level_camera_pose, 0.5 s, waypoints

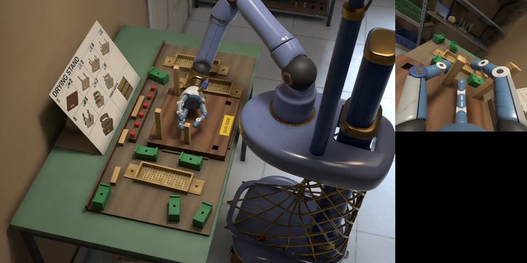R -39 1302 1239, -20 12 -97, -98 0 20, 43, tips 0 -31 147, 25 15 147, -25 15 147. Base. Camera 1420, 0 74 68, 100 0 0
R490826560480512403402500520043t500500500i500500500m500500500 B500500500

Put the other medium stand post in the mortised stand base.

R488815572492544411401508513078t500482500i518509500m482510500
